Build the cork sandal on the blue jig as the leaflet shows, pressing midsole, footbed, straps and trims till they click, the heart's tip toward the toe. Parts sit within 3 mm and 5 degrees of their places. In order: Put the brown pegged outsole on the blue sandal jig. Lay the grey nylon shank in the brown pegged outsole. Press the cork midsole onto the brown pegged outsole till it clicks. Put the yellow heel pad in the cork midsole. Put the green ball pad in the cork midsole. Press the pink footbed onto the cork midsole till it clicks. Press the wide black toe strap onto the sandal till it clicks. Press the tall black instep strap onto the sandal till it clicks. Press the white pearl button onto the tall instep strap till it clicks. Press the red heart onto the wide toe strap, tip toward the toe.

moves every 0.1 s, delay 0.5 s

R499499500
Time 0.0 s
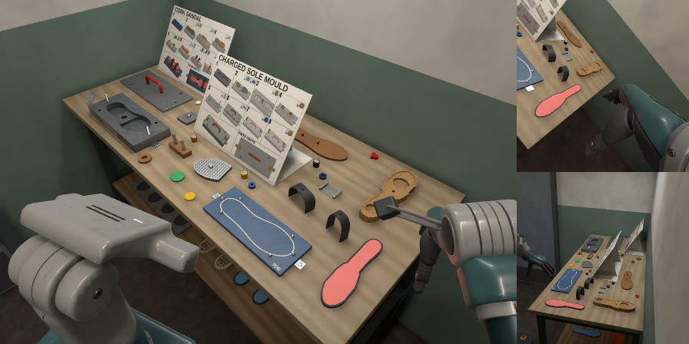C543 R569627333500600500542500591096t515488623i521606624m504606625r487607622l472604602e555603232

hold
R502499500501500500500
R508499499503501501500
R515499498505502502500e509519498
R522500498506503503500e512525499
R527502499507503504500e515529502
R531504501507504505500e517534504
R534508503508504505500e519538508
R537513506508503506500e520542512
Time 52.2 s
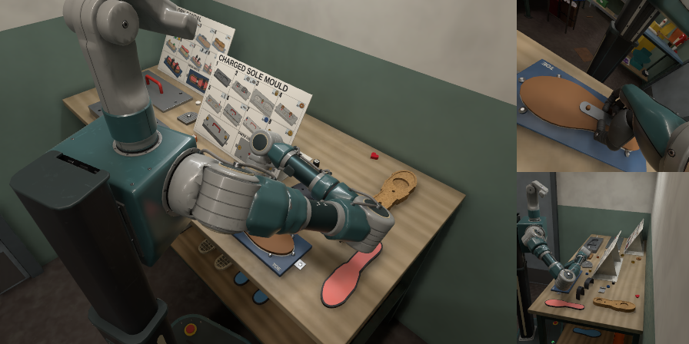C543 R491689405507599492428500430009t517530607i518563608m506545563r490543556l478542551e557651371

R499485500t499493500i499508499m500500506r500498506e505489504
R499484500t500498500i500502500m500500506r500498506l501497504e508483506
R499486500t499494500i499505500m500500505r500500502l501499504e507485505
R498490499t499492501i499508500m500499504r500500502l500499504
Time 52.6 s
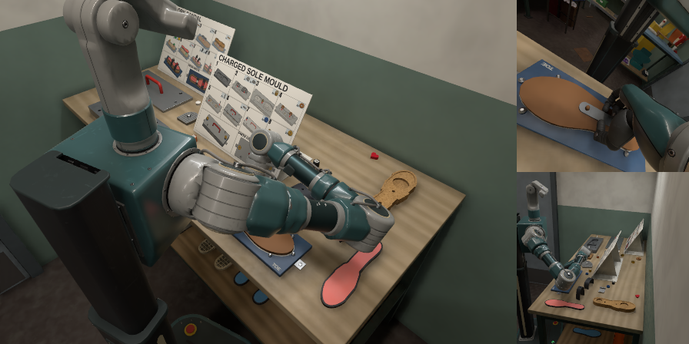C543 R491689406507599492428500430010t517529607i518563608m506545563r490543556l478542551e557651371

R498494500t499493499m500499504r500500502
Rl500500502
R499499500t500499499r500500502
Rr500500502
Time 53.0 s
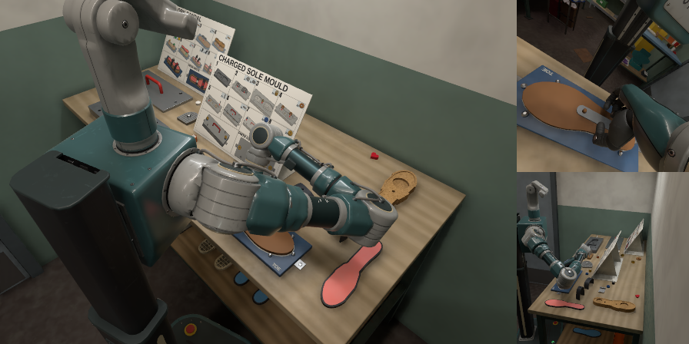C543 R491684405507599493428500430017t517525607i517568608m506545568r490540560l478540554e559647373

Rr500500502
hold
hold
Rt501499503i500503505m500500504
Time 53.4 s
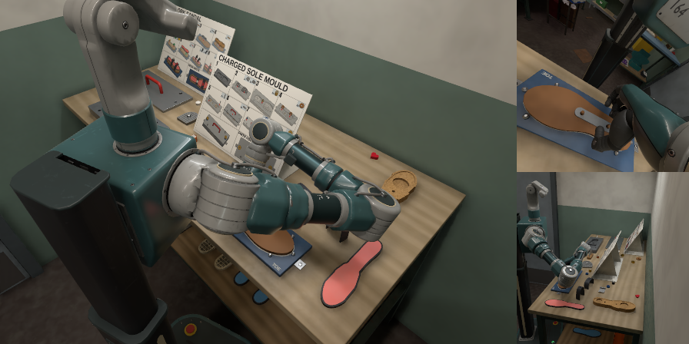C543 R491680405507599492428500430027t516518606i516576608m506544574r490540564l478539559e559645374

Rt502492512i501512514m499504522
Rt499481517i503522516m499526543
Rt497475512i505522509m500552544
Rt499480505i505512503m501555527
Rt500489500i505503501m501532507
Ri503503500m501516500
hold
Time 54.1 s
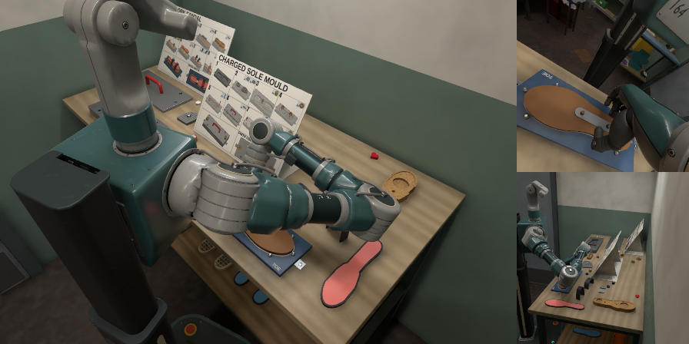C543 R491680405507599492428500430033t517515611i516582615m506543582r490540566l478539559e559645374

R499498500t499499500
R498488500
R499475500
R502461501500502500500
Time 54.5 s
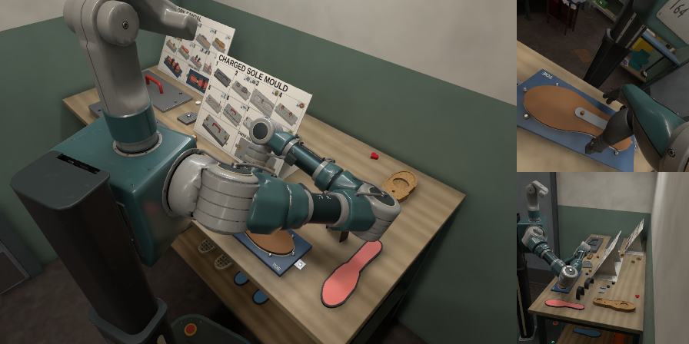C543 R491680405507599492428500430096t516489623i522604625m506599626r490540566l478539559e559645374

R508453502500504500500i500501500e511472502
R521457504500510500500e515468488
R533468507501515500500t500501501m500499500e517472472
R542483509501519501500
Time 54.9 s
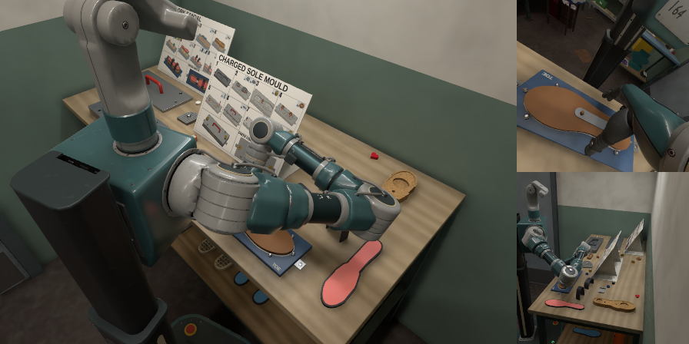C543 R491679405507599492428500430096t515488623i523604625m506606626r490540566l478539559e559644374

R545494510501519501500i500499500
R545500511501520500500
R544500511501520499500t500501501m500499500
R544500510501520499500
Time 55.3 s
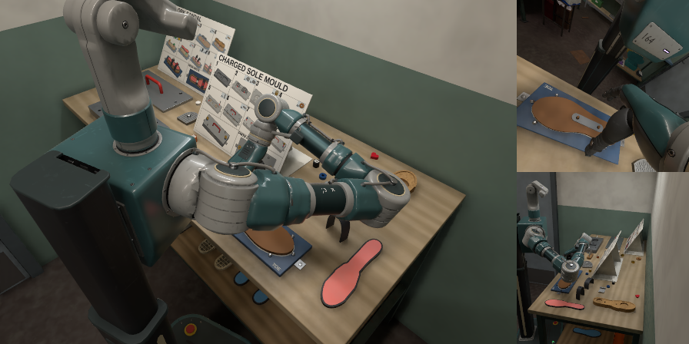C543 R494664406507600493426500433096t515488623i523605625m506606626r490540566l478539559e563634374

R544500510501519500500i500499501m500499500
R545500510501519500500m500499500
R545499510502519499500t500501501m500498500
R544499510502520499500
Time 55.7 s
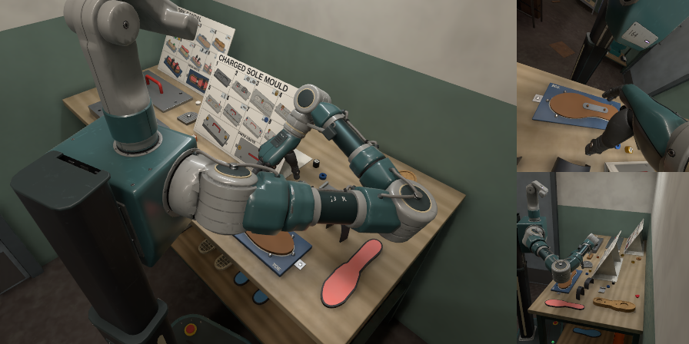C543 R511658410503600493411499454096t515489623i523604625m506605626r490540566l478539559e568628359

R543499510502520499500t500501500i500499500
R544500510501520499500
R544500510501519499500t500501500i500499500m500499500e501493495
R544500510501519499500
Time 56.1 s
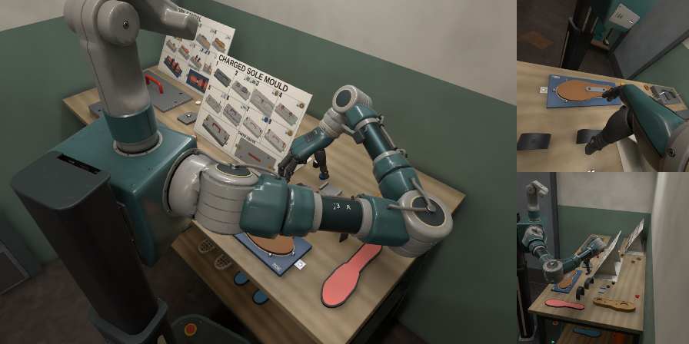C543 R532658416500600493401499484096t515490624i523603625m506604626r490540566l478539559e570625349

R544499509502520499500i500499500m500499500
R544499510502520498500
R544499510501520498500t500501501m500499500
R543499511501519498500m500499500
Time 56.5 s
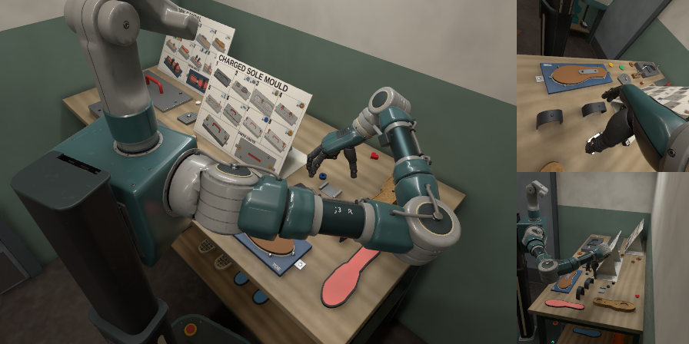C543 R550658421499600495401499512096t515492624i523602625m506602626r490540566l478539559e570623345

R543500510501519499500t500502500i500499500m500498500
R543506509501519498500t500505501i500498501r500500499
R541515509501519498500t500501500i501499500r500501500
R531531507501514498500t500499500r500500501
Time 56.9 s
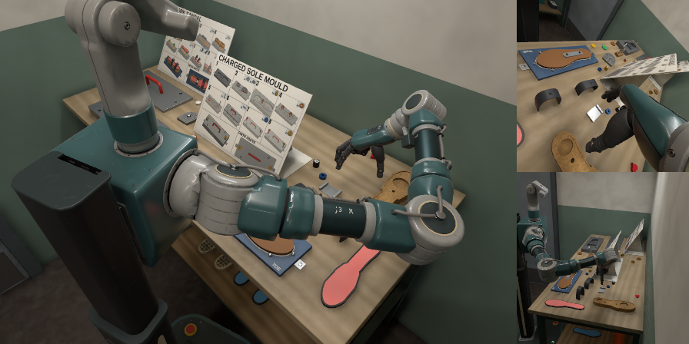C543 R569658425498600497408499539094t515492624i523601625m506601626r490540566l478539559e570622344

R519544505501509499500r500500501
R507548502501504499500i500501500
R501541500e497511502
R498527500
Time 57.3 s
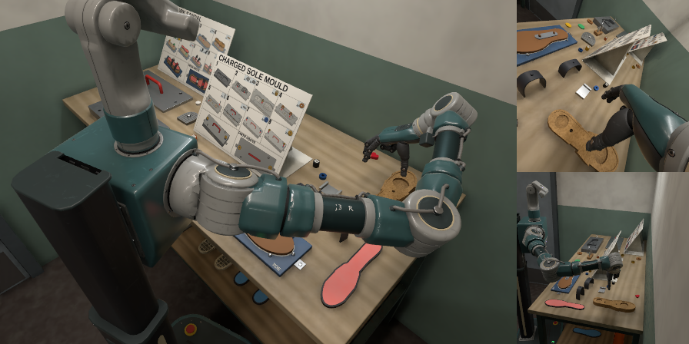C543 R587659430499600499422500563090t515495625i523600626m506600626r490540566l478539559e570622348

R498514500500500499500
R498505500
R498501499
hold
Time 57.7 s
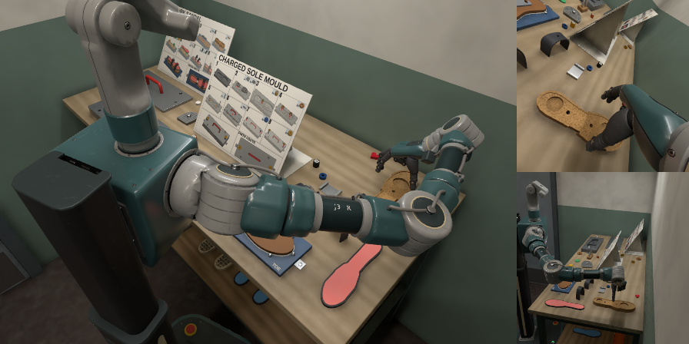C543 R597674433499600500432500574090t515494625i524599625m506599626r490540566l478539559e569627351

hold
hold
hold
R499506500t500502500i500498500m500498500
